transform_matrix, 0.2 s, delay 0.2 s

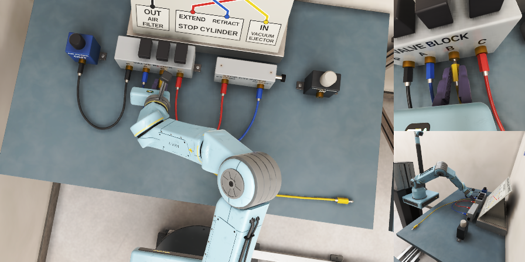R 662 195 44, 78 1 -62, 1 -100 -1, 14. Camera 389 55 1105, 14 2 -99, 14 -99 0
matrix: 0.620 0.012 0.785 0.662 0.002 -1.000 0.014 0.195 0.785 -0.007 -0.620 0.044; gripper: 0.014

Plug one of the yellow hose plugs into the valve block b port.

matrix: 0.618 0.011 0.786 0.681 0.001 -1.000 0.013 0.195 0.786 -0.007 -0.618 0.044; gripper: 0.000
